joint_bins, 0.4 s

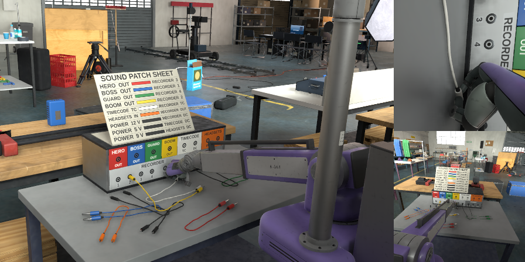R joints -3 74 229 -13 -19 -44, 900 13 2, 47 -53 -71, 75 66 0, 0, tips 18 36 104, 19 58 103, 7 33 74, -8 29 68, -17 31 60. Torso joints 654. Base. Camera -653 910 751, 81 -52 -28, -53 -85 4

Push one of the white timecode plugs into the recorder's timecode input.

128 130 122 134 126 122 1 128 128 128 128 128 128 128 128 128 128 128 127 128 128 128 128 128 128 128
